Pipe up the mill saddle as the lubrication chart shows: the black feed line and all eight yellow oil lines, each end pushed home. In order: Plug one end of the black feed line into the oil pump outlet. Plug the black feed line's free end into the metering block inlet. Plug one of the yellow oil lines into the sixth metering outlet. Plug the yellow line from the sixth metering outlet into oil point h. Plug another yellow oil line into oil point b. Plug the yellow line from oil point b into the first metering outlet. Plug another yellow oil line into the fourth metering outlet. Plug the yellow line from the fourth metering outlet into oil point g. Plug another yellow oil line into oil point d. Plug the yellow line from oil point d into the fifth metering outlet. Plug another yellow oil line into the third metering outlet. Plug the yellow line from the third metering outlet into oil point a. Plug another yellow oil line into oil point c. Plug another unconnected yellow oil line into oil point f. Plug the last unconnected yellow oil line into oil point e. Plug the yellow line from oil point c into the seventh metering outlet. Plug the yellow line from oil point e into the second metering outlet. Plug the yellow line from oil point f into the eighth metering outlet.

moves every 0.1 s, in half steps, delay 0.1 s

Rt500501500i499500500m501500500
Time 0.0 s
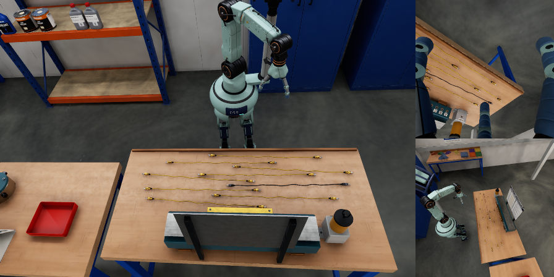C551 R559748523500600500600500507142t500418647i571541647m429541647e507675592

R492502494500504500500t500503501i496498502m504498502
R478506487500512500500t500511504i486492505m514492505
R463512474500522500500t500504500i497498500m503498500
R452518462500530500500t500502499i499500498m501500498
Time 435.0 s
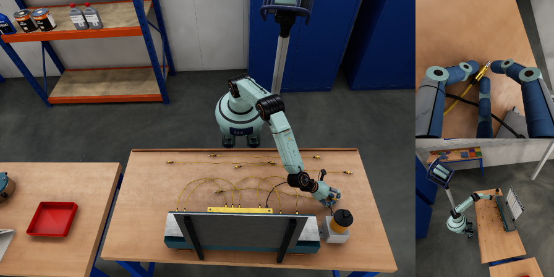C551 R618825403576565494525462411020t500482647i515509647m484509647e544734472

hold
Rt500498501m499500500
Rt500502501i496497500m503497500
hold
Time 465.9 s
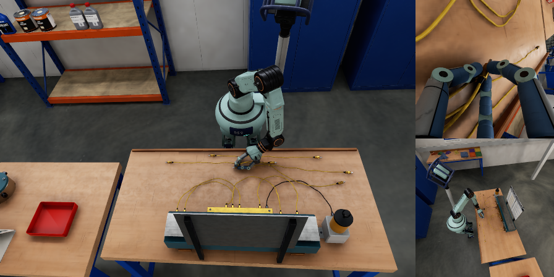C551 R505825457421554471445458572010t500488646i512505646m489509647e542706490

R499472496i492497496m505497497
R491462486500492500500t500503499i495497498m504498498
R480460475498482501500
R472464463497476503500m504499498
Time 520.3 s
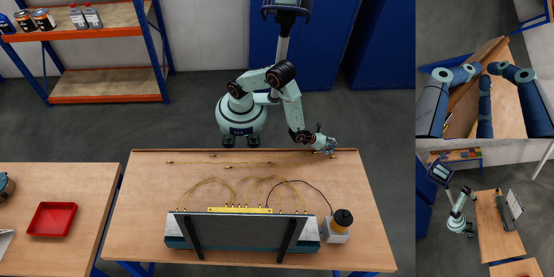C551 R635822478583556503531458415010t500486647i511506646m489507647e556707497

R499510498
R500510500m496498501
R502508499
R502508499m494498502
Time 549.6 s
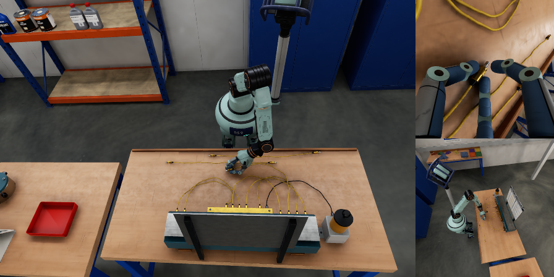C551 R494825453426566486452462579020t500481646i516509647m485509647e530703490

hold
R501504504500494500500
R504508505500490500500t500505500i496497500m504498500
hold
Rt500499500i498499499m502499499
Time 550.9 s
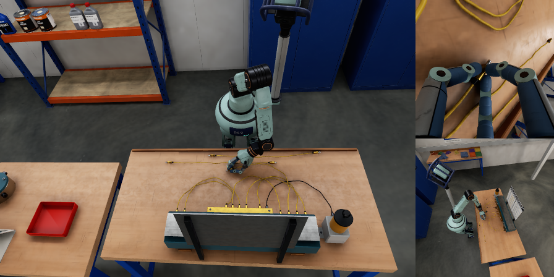C551 R495826454427565482448462577009t500487645i509505644m489508646e531703490

hold
R498496501
R499490503
R502484512501504502500m502496499
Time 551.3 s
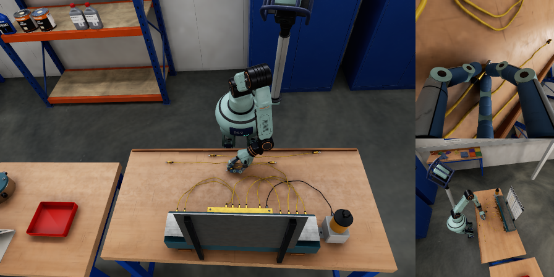C551 R495826454427566482448463576009t500486646i509505644m489508646e531702490

R504482524501510502500i500500501m501496499
R506482545499518504500
R504484564498524507500
R508492574498528507500
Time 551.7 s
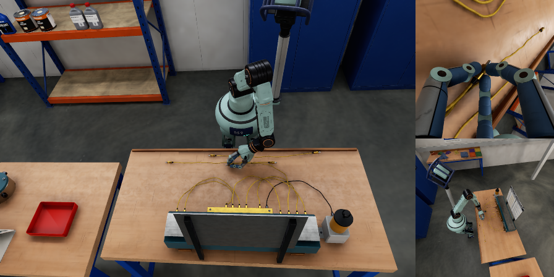C551 R496822461424564489456462581009t500486646i509505645m488507646e531700493

R511500577500530506500
R511502577501528508500
R509502578501528508500
R506504562502524506500t500503499i499499499m505497498
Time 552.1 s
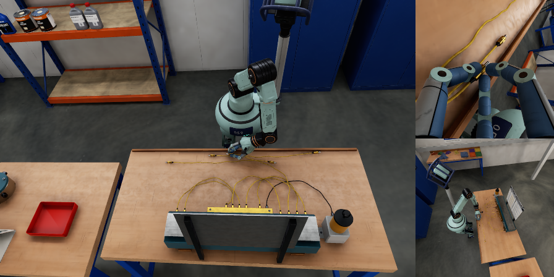C551 R498821479420559504476461589008t500487646i509505645m489505646e535700494

R501504544501518504500i498499499m505499499
R499508522501510502500t500497501i503502501m498503501
R498510505t500498502i503502502
R497510499i503502502m496502502
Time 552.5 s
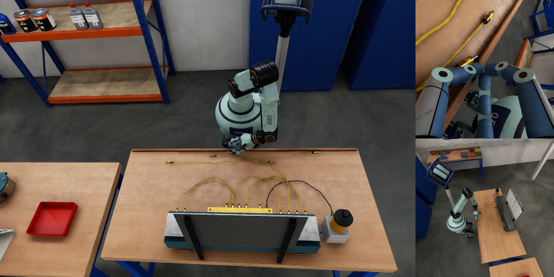C551 R498822487419557513486460591006t500488645i509505645m491505645e537701493

R497510499
R498512501t500496502
R499514503
R499514503t500493503
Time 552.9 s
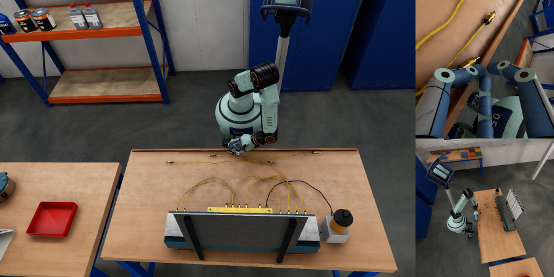C551 R498823486419557513487460591007t500492644i511506646m489507647e538702492

Rt500491504
Rt500489505
Rt500487506
R499508503t500484507i502501500m497499500
R501500502t500482507
R498488501t500478507i504503500m494501500
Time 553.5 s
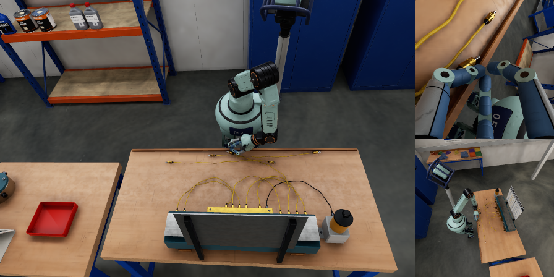C551 R498823487419557513487460591008t500492644i512507646m488507647e538703492

R489470493t500477506i504502500m496502500
R477460489t500490502m498502500
R465470492t500506497
R450488491500498500500t500511497
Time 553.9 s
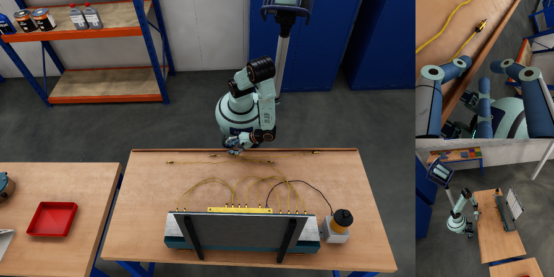C551 R494817485419558514487460591028t500471650i516509646m484509647e534697497

R429496488499496498500
R414496485501496497500t500504499
R404496482501496497500
R399498481499496498500
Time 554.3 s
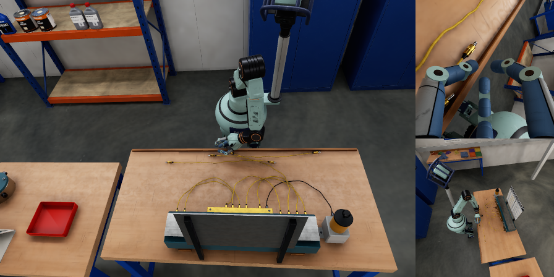C551 R478816482420559513484459590021t500481647i516509646m484509647e524695497

R402500483497494499500
R404500482499494498500
R401498481499494498500
R401498479499496498500
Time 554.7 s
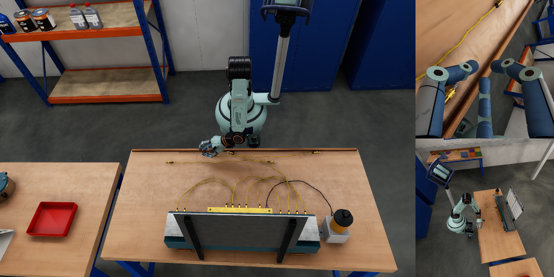C551 R456816478421561510481460590021t500481647i516509646m484509647e511694498

R399502480499496498500
R401504481499494498500
R402500483499494496500
R400498483499494496500
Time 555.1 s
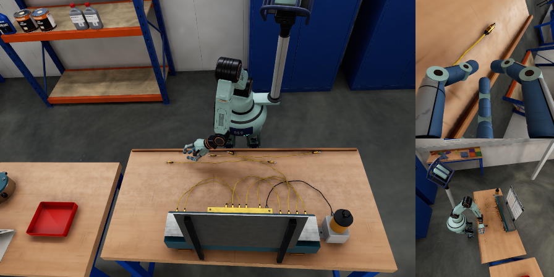C551 R434816474422562508477460589021t500481647i516509646m484509647e499696498

R404500482
R411504479497496499500
R427516482497496499500
R450528491500496500500
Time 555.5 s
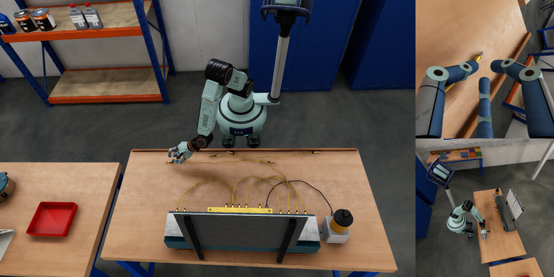C551 R414817470423564505474462589021t500481647i516509646m484509647e488699499

R473532497
R490528502
R498516501
hold
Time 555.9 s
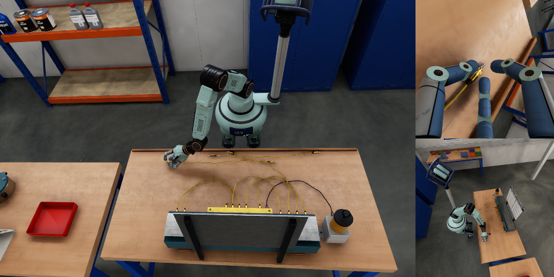C551 R409823470423564505473461588021t500481647i516509646m484509647e482704496

hold
R504510501500504500500
R507518502500508500500
R504518501
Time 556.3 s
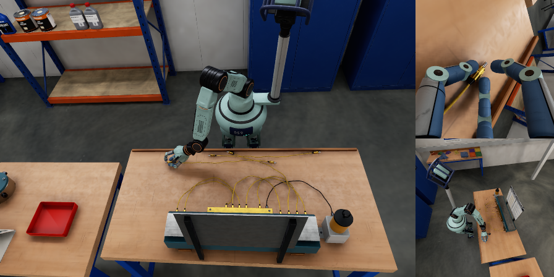C551 R409824470423564506475461589021t500481647i516509646m484509647e482705495

R501514502
hold
hold
Rt500503501i496498500m503498500
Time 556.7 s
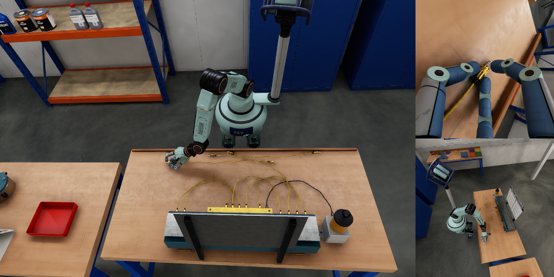C551 R410826470423564507476462589019t500484646i516509646m485509646e482707493

hold
Ri496498500m503497500
Rt500500499i497499498m503497498
Rt500501498i496498497m504496497
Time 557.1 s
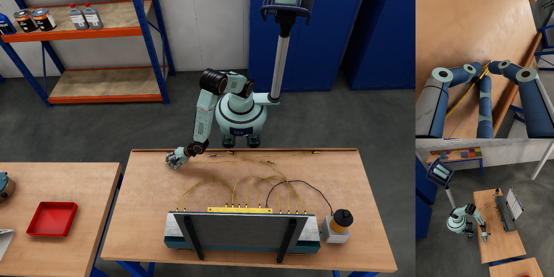C551 R410826470423564507476462589012t500487646i512507646m487509647e482707493

Rt500503499i495497498m505495497
Ri497498499m504496498
hold
hold
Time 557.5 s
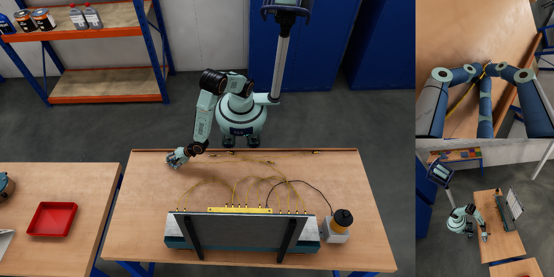C551 R410826470423564507476462589008t500488646i508505644m488509646e482707493

hold
R501496502
R500488506501502502500
R503476531499504504500t500502499i501500500
R505472560501506508500i501501501m502496499
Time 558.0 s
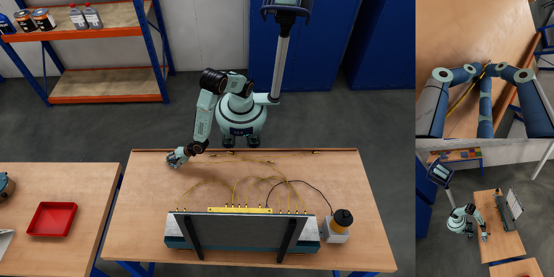C551 R410825471423564507477461589008t500487646i508504644m488509646e482706494

R508478585502506510500
R510488590502508510500
R508500567501506508500
R504510535502504506500
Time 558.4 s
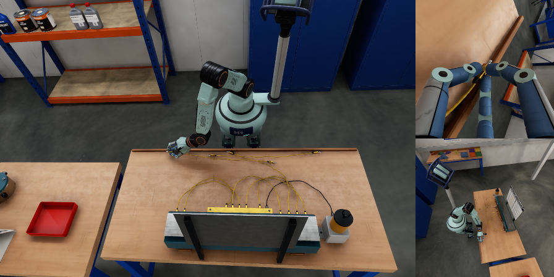C551 R411820487420558511483460590009t500487646i509505645m488508646e482701499

R500514513501504504500
R499514503
R497514499
R499514498
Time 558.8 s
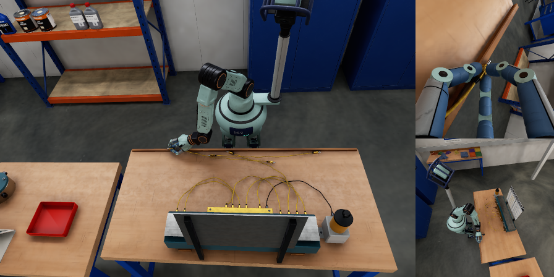C551 R412823492418556513487459590009t500487646i509505645m489508646e481703498

hold
hold
R498506501i498499499m501494498
Ri497498498m502493498
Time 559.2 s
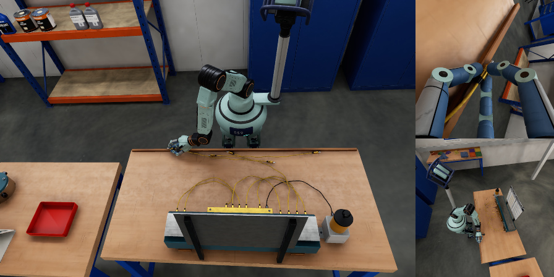C551 R412824492418556513487459590010t500488646i510506645m489509646e480705497

R500502500t500502499i495497497m504493497
R500490500t500503499
R501476497502498499500
R505466485501490502500i499500500m505495497
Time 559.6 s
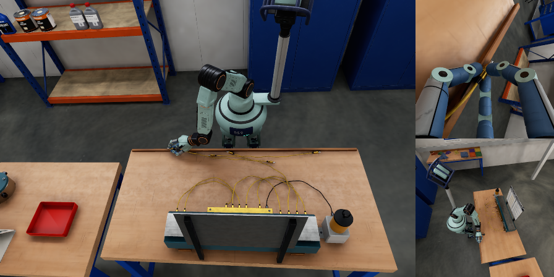C551 R412823492418556513487459590009t500487646i509505644m487508646e481704497

R509468471499480503500t500503499i501501501m504496498
R510474462499474503500
R509480456499470504500
R508484452499470504500
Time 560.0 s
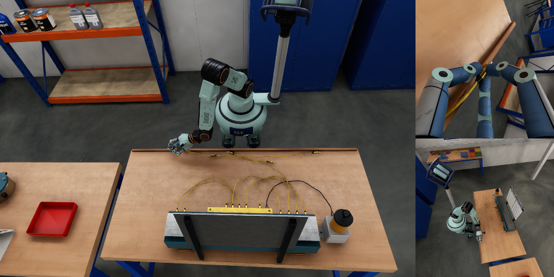C551 R413816486416554503476459588009t500487646i509505645m487507646e485699501

R509484450499470503500
R508484452499468503500
R506484453498468505500t500504498i499499499m505496497
R506486453498470505500i498499499m506496497
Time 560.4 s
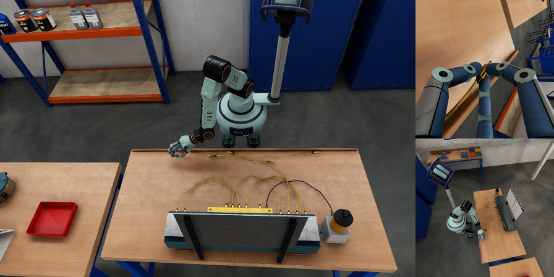C551 R415813475416552483457458580009t500487646i509505645m487507647e486697503

R507486450499470504500t500505497
R507484450499468504500m506495497
R508484452499468503500t500504498
R511486454499468503500
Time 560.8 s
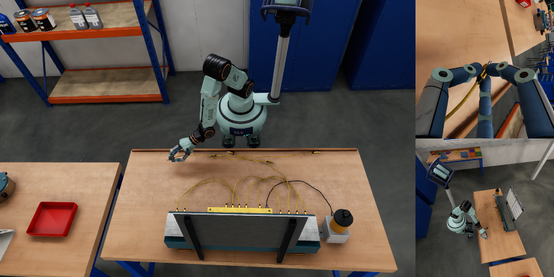C551 R417809463421549464442456569009t500488646i509505644m488508646e486696504

R512488451497468503500
R516494450496468499500
R520502450494470496500
R526504450493470494500
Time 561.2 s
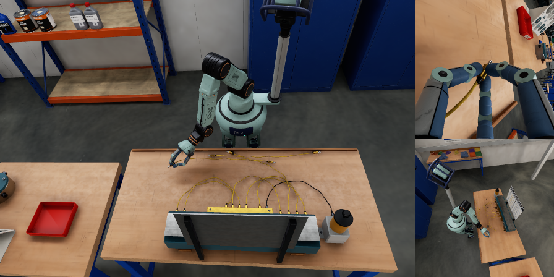C551 R420807452431547445428457554009t500488646i509505644m488508646e485695505

R529506447493468494500
R531506446493468494500
R531508444493468494500
R529510447493470494500
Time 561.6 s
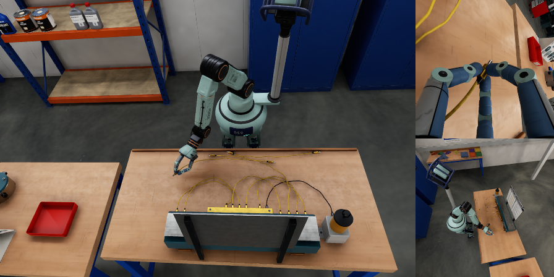C551 R427808440447547429416462538009t500488646i509505644m488508646e483697504

R531512446493470492500
R533510443493470492500
R530506442493470494500
R531504440493468494500
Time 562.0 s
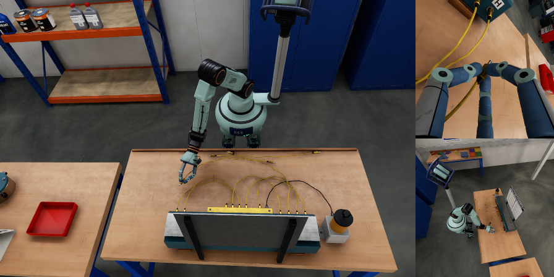C551 R434810428466546418408468520009t500488646i509505644m488508646e480701501

R532504441493468492500
R530506442495470491500
R527506441495470493500
R527508439493470494500
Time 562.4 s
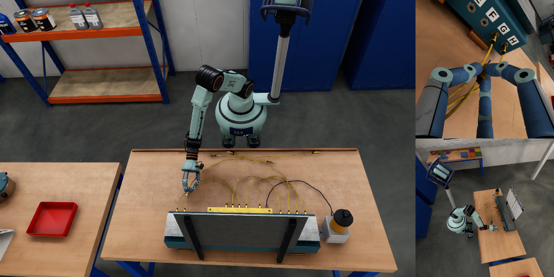C551 R442811414488543410404473499009t500488646i509505644m488508646e477706497

R522510439493474494500i499499500m506494496
R514512444496484495500
R506512447
R500508460
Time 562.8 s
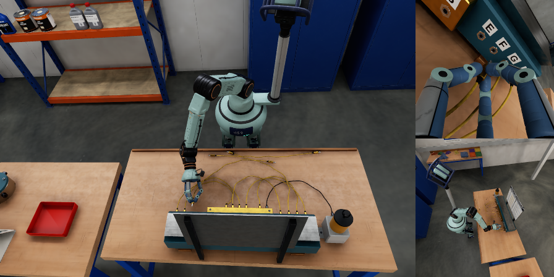C551 R447813401506540409404477483009t500487646i509505645m488508646e474714491

R499506475i497499498m506496497
R500504487i498499499m505496498
Rt500503499i499500500m504497498
hold
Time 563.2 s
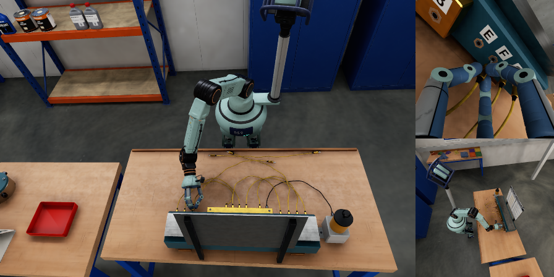C551 R447815395507540409404477483008t500487646i509505644m488508646e474717489

hold
R495502493500498500500
R491504486503494501500
R493504486504496501500
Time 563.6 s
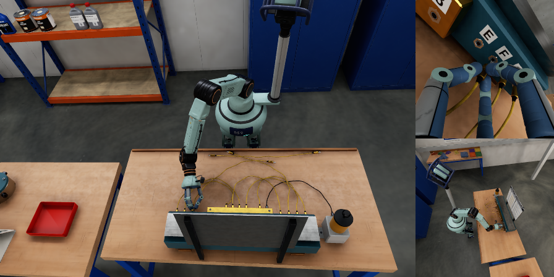C551 R447815394507540409404477482009t500487646i509505645m488508647e474718488

R496502489
R500500494
hold
hold
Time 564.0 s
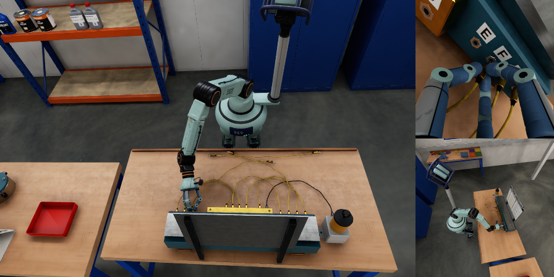C551 R446816392509542409405477480009t500487646i509505645m488507646e473719488

hold
Rt500503499i498499499m505497498
Ri499499499m503498498
hold
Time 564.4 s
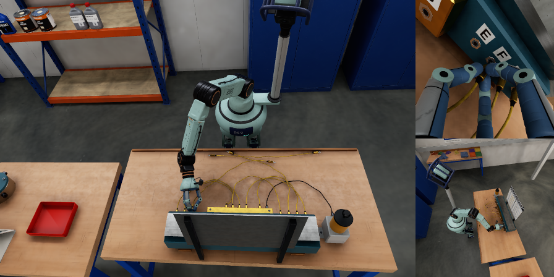C551 R446815392509542409405477480006t500489646i508505645m490506646e473719488

R499500498498498501500t500502499m503498499
R499500498496496499500i499500500
R497502499494496500500
hold
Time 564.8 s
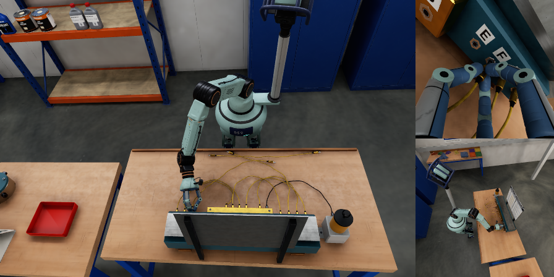C551 R445815392510540409405477479006t500489646i508504644m490506646e473720488

R499500498
R499498498500498500500m502499499
Rt500501500i501501501
Rm501500500
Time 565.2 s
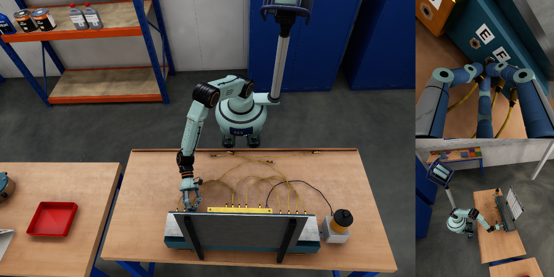C551 R445815392511539408405476478006t500489646i508505645m490506646e472721488

hold
Rt500501500
Rm501500500
Ri501500501
